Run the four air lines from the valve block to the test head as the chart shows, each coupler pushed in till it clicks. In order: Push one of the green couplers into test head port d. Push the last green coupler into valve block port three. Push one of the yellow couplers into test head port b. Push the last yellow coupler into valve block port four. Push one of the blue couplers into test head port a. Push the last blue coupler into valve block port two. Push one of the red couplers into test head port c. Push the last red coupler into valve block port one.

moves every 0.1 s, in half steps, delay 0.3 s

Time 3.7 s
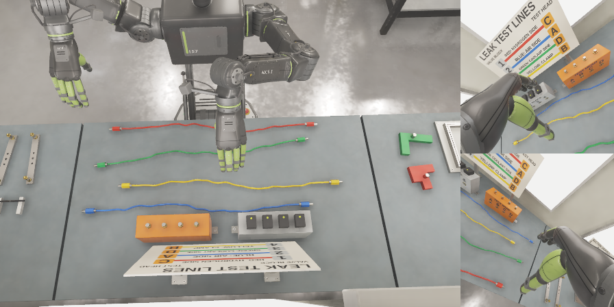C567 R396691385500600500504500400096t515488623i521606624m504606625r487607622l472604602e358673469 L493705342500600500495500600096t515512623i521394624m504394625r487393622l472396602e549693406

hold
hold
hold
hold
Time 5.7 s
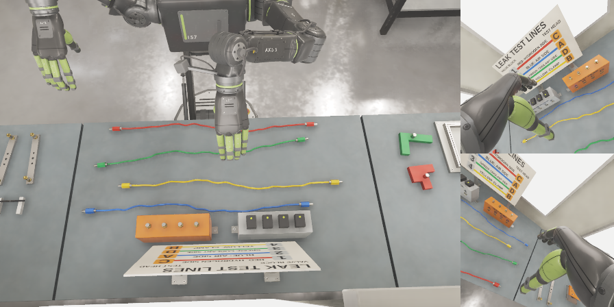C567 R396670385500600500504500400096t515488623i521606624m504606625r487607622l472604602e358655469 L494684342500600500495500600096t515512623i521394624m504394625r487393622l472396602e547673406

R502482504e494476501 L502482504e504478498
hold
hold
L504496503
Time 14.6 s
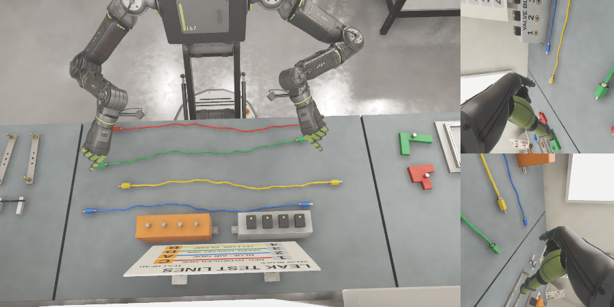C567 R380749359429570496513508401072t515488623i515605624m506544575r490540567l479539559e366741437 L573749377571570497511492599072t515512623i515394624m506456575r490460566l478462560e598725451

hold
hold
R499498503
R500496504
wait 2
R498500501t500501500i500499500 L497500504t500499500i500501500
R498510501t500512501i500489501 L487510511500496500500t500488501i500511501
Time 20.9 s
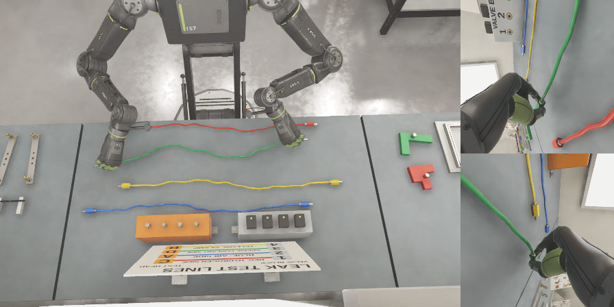C567 R381775359429570492519508402003t516535624i515561626m506544563r490541556l478542551e367748447 L560775383570571511493492599003t516467624i516441625m506456564r490459557l478460552e585743447

R550468478500466500500t501518494i503483494 L465470459498538501500t500482494i503516494
R551470478499466498500t501516495i503485495 L463472456499538503500t499484495i502514495
R553474477499466498500t501519493i503482493 L464474453500540500500t500482494i503516494
R553478477500466500500t501521492i503479492 L464476453498540501500t500480493i502519492
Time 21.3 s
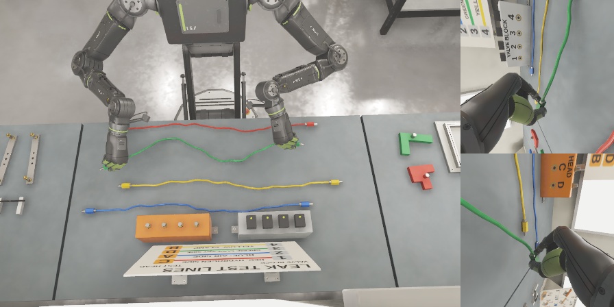C567 R391765354434570473545508411005t515534625i515561626m506545563r490543556l478542551e364744444 L553765373570570489524492597005t517468624i516441626m507455562r490457556l478458551e587738444

R554482474500466500500t502524490i504477490 L461480452499538503500t501477492i504522491
R554484474499466498500t503527489i505475489 L462482449499538503500t501475490i504524489
R551486473499468498500t503529487i505472487 L464486448498540501500t501472488i505526488
R551488471500468500500 L465490450498540501500
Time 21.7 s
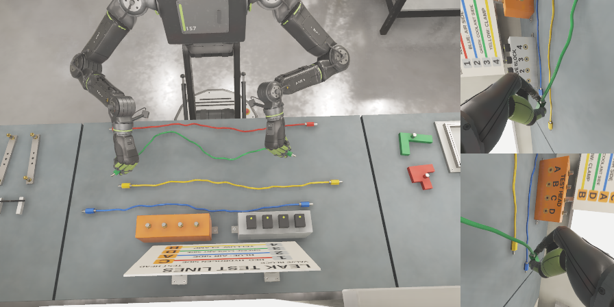C567 R401760348442570459563508423004t515534625i515560626m506545563r490543556l478542551e365742439 L545761364565570471548492587005t517468624i516441626m507455562r490457556l478458551e587734440

R551490471500466500500 L468492451500538500500
R546492471499466498500 L469492450500538500500t503473488
R542496471499466498500 L470494452498538501500
R539498470500466500500 L473498453498540501500
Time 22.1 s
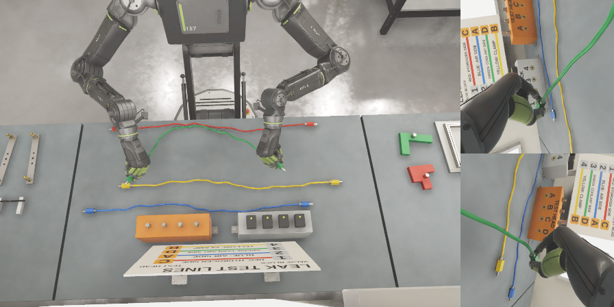C567 R414757340455570445582508443003t515534624i516560626m506545563r490543556l478542551e368741433 L536758350552571452573492568004t516467624i517441626m507454563r490457556l478458551e586732436

R535498472500466500500 L478500455501540502500
R531498472499466498500 L482500458501538502500
R525502473499466498500 L486500462498538501500
R518502473500466500500 L492502464498538501500
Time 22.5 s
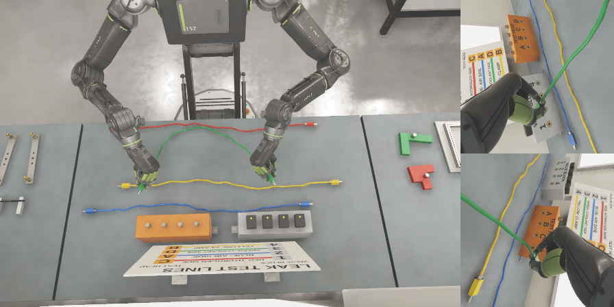C567 R424757333470570436594508466003t515535624i516560626m506545563r490543556l478542551e371738427 L528757339537571439589492544004t516467624i516441626m507454563r490457556l478458551e584728431

R511502477500470500500 L497502470498536501500
R505502482500476500500 L499502479498528501500
R502502490500484500500t503525490i505476490 L498500487498518501500t502476491i504523490
R498498496500492500500t502517494i503484494 L499498498500508500500t501484495i502515494
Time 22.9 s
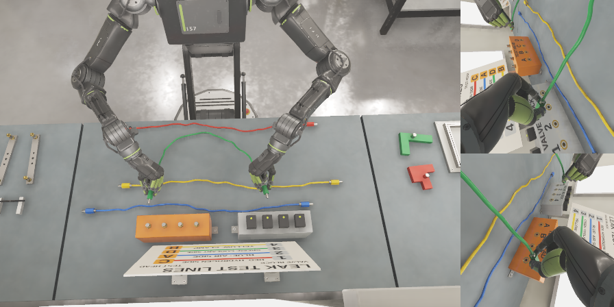C567 R430758326487571430599508490003t515535624i516560626m506545563r490543556l478542551e373735422 L525758330518571432598492518004t516467624i516441626m507454563r490457556l478458551e582724426

Rt501514495i502487496 L499496503t500488496i502512496
hold
R502498504
Rt499514496
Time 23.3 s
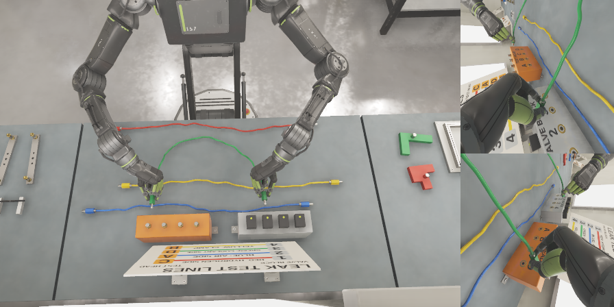C567 R431758323496571429600508503004t516534624i515560626m506545563r490543556l478542551e375733419 L524759326508571430600493503004t517467624i516441625m507454563r490457556l478458551e581724424

hold
hold
R499498503
hold
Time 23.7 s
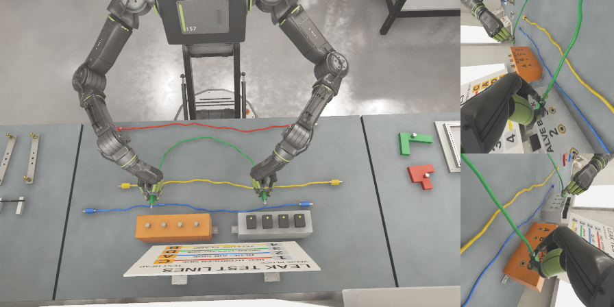C567 R431758323496571429600508503004t516535624i515561626m506545563r490543556l478542551e375733419 L524758326508571430600493503005t516468624i516441626m507454563r490457556l478458551e580724424

hold
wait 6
R499516498502500499500 L502518499502502499500
R499534494 L504538494504504500500
R498544487504498500500 L503548488507504501500
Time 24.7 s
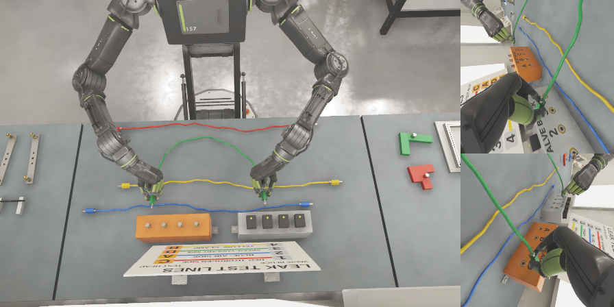C567 R431758323496571429600508503004t516534625i515561626m506545563r490543556l478542551e375733419 L524759326508571430600493503005t516468624i516441626m507454563r490457556l478458551e580724424

R498540483507498501500 L503542483506504499500
R499530485 L500532482504502500500
R500516487504500500500 L501518484504502500500
R499506494 L501506493
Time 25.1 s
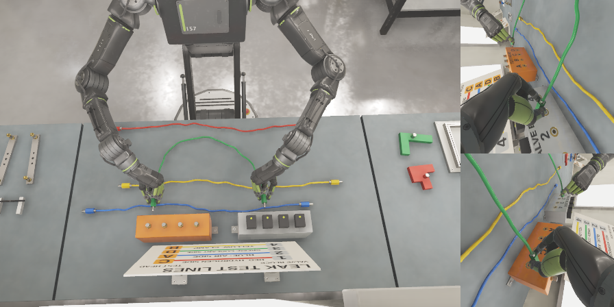C567 R431763322497572430600507503004t516534625i515561626m506545563r490543556l478542551e378735418 L524764325506572431600492501005t516468624i516441626m507454563r490457556l478458551e578726422

hold
hold
hold
L501498502
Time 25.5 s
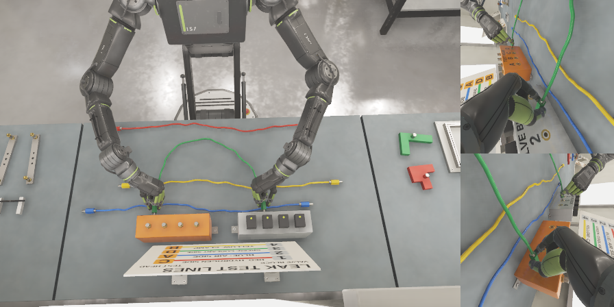C567 R431770318497575434600507504004t516534625i515561626m506545563r490543556l478542551e381735416 L524771321505575434600493499005t517468624i516441626m507454563r490457556l478458551e573728419

hold
hold
R501496502
hold
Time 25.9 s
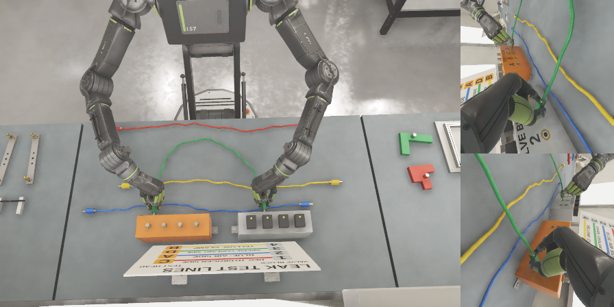C567 R431770318497575434600507504004t516534625i515561626m506545563r490543556l478542551e381735416 L525771321505575434600492499005t517468624i516441626m507454563r490457556l478458551e573728419

hold
hold
Lt499488496
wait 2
R500496500 L500496500
R501496497 L501496497
R502496495 L499496494
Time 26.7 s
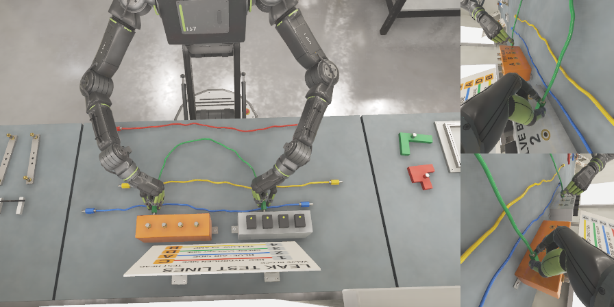C567 R431770318497575434600507504004t516534625i515561626m506545563r490543556l478542551e381735416 L525771321505575434600492499005t516468624i516441626m507454563r490457556l478458551e573728419

R501498493 L499496494
R499498489 L500496491
R500496491 L503498492
R499496494 L502496495t499486496i502514495
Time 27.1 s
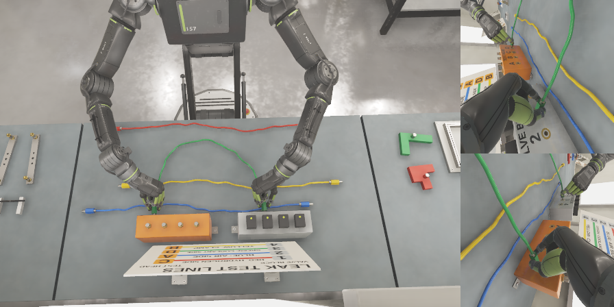C567 R431769317497575434600507504004t516534625i515561626m506545563r490543556l478542551e382735415 L525771320505575434600492499005t516468624i516441626m507454563r490457556l478458551e572727419

Rt498517494i503482494 Lt500483495i503517494
Rt499519492i504480492 Lt500481493i504520492
R499498498t499522491i504477491 Lt500478492i504522491
Rt499524490i504475489 Lt501476491i504525489
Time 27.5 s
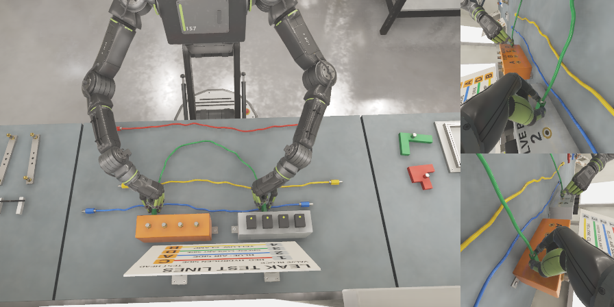C567 R431769316497575434600507504004t516535625i515561626m506545563r490543556l478542551e384734414 L525771318505575434600492499005t516467624i516441626m507454563r490457556l478458551e571727417

Rt500527488i504473488 Lt501473489i503527487
Rt500528487i505472487
hold
R500498496t502535482i505465481 L502498495t503466484i507533482
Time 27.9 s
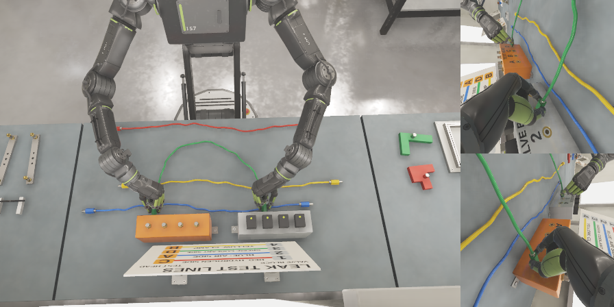C567 R431769315497575434600507504003t516535624i516560626m506545563r490543556l478542551e384734414 L525771318505575434600492499004t516467624i517441626m507454563r490457556l478458551e571727417

R497498490t503537481i506463480 L503498488t503464482i508535480
R497498484i507463479 L505496482
R497496484 L506496484
R496494482 L507494481
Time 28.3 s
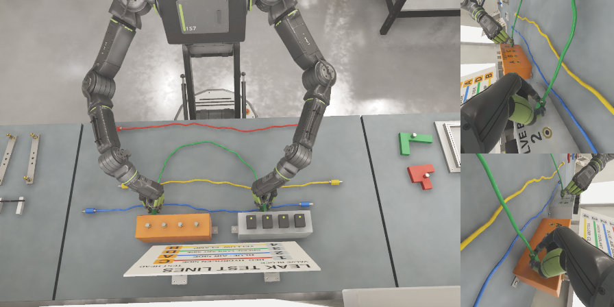C567 R431770315497575434600508504003t516535624i516560626m506545563r490543556l478542551e384734413 L525771318505575435600492499004t516467624i516441625m507454563r490457556l478458551e570727417

R494496478 L507496479
R494498478 L509498478
R493500477 L510500480
L510500484
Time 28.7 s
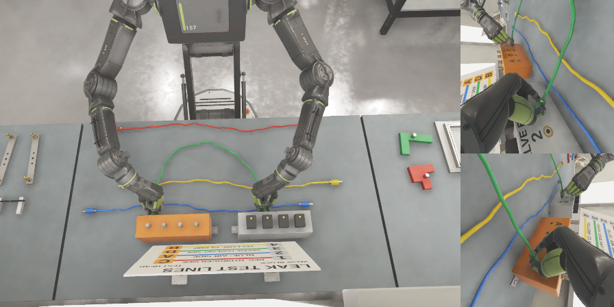C567 R430769314498575434600507505002t516536624i516560626m506545563r490543556l478542551e386733412 L525770317505576435600492498003t518466624i516441625m507454563r490457556l478458551e568727415

R492498484t503536481i507462479 L510500484
hold
hold
R497500493 L505500493
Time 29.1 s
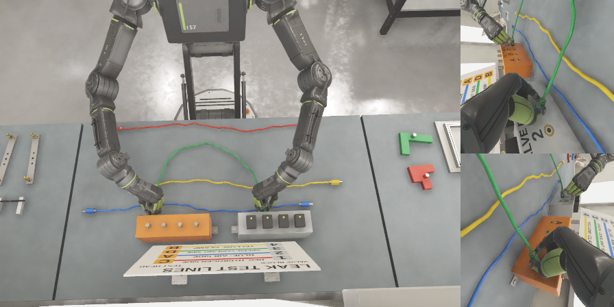C567 R431770313498575434600507505002t517536624i516561626m506545563r490543556l478542551e388733411 L525770315504576435600493498003t518465623i516441625m507454563r490457556l478458551e566726414

R501500502 L498500501e514496506
R503500505 L498500505
R503498510 L498498510
hold
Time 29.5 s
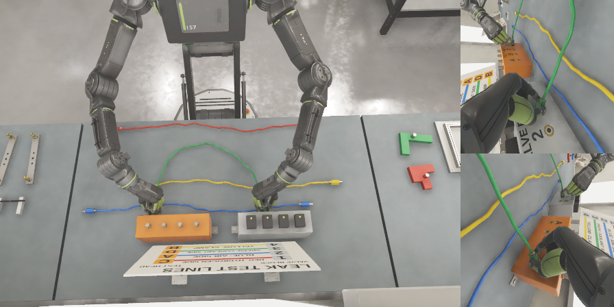C567 R431769313498575434600507505002t517536624i517561626m506545563r490543556l478542551e387733411 L525770315504576435600493498003t518466624i516441625m507454563r490457556l478458551e567727414

R502498508 Lt503467484i507533482
L499498507t503466483i507534481
Lt504464482i508535480
R501498506t503529487i505471486 Lt502473488i505528486
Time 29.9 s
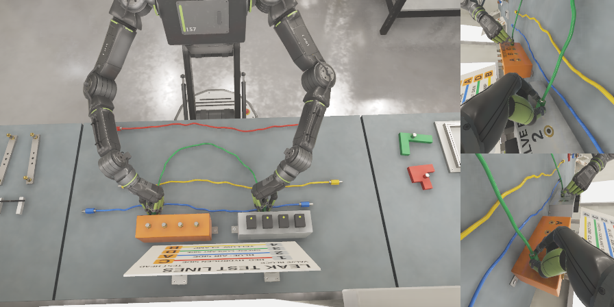C567 R431770313497575433600507504003t516535624i516560626m506545563r490543556l478542551e385734412 L525771316505575434600492499003t517466624i516441625m507454563r490457556l478458551e569726416

R502498504t501510497i502489497 L499498503t501490497i502510497
R500498500t500499500i500501500 L500498500t500501500i500499500
Rt500497500i500503500 Lt500503500i499497500
Rt500496500i499505500 Lt500504500i499495500
Rt499490499i499509499m500498503r500498504l500498504 Lt499508500i499491500m500502504r500502504l500501504
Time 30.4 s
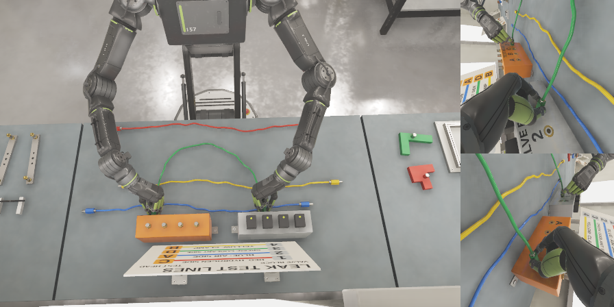C567 R431770313497574433600507504003t516535624i516560626m506545563r490543556l478542551e385734413 L525771316505575434600492499004t517467624i516441625m507454563r490457556l478458551e570726416

R500496504t499491500i499507500m500497505l500499503 L500496504m500503505r500501503l500501503
R500488509t499495500i499503500m500499507r500498507l501498506 L500488509t499504500i500495500m500501505r500502507l501502506
R499478512m500500506r500500504l501500503 L502480513t499501500m500500503r500501504l501501503
R498464519500504500500i500499500r500500503l500500503 L504464518500496500500m500500502l500500503
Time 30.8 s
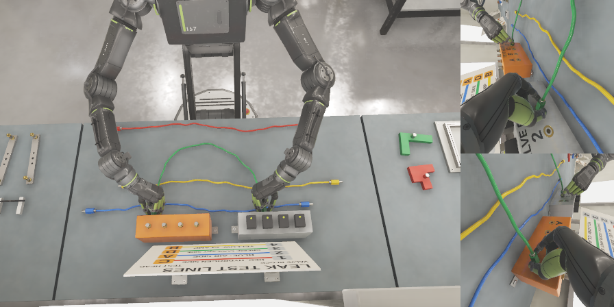C567 R431770313497575434600507504011t516530624i516566626m506545563r490543556l478541551e386734412 L525771316505575434600492499011t517472624i515435626m507455563r490458556l478459552e569726416

R496454524498510501500m500500502r500500502l500500502e471486509 L508452525500490500500i500501500m500500502r500500502l500500502
R492454528499520503500m500500502r500500502 L518452529499480498500m500500502r500500502l501501502
R489456528498530501500m500500502r500500502 L525458528499470498500m500500502r500500502l501501502
R487464528500536500500m500500502r500500502l501500501 L532464529500464500500m500500502r500500502
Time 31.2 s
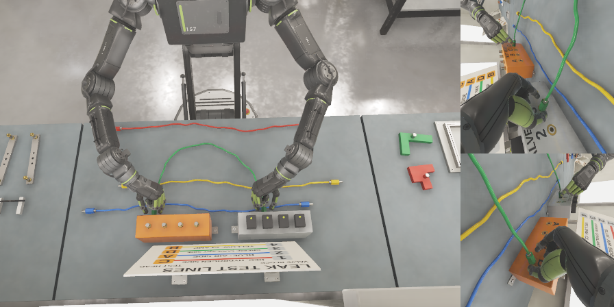C567 R431766315496575434600507503017t515524624i515570626m507543571r490541563l478540557e383733413 L525767318506575434600492500017t516476624i515430626m507457569r490460562l478460557e572725417

R484470527500536500500m500500502 L538468528498464501500m500500502r500500502
R482474527498536501500m500501502r500499501 L545476529500464500500m500500502
R480480527498536501500l500499501 L551480527500464500500m500500502
R477484526498538501500 L557484526499464498500m500500502
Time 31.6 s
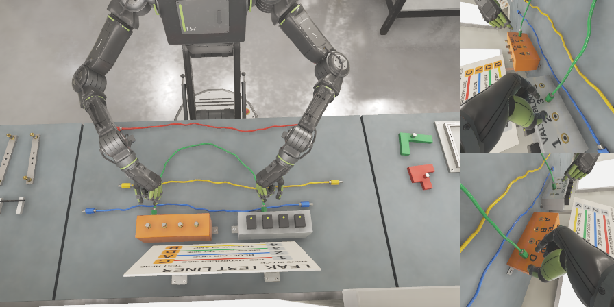C567 R428757321482574435598508483017t515524624i515570626m507543573r490541565l478540558e376731417 L531758323520575436598491520017t515476624i515431626m507457571r490460565l479461559e581720422

R475488526498538501500 L560488527499464498500
R472492525498536501500 L564492527499464498500
R471496523499536503500 L565498524499464498500
R471502523499536503500 L567502523499464498500
